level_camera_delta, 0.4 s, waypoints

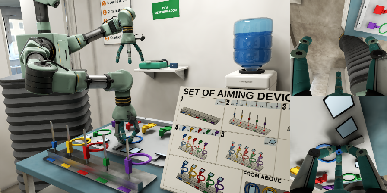R -99 379 961, -2 100 8, -99 -3 11, 15, tips 0 -15 146, 13 7 146, -13 8 146. L -91 100 1436, 0 100 0, 6 0 -100, 142, tips 0 82 147, 71 -41 147, -71 -41 147. Base. Camera 407, -1 21 98, 100 6 0

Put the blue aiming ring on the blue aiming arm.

R500483500500499500486t500504498i495497498m506496497 L500500500500500500500 B500500500
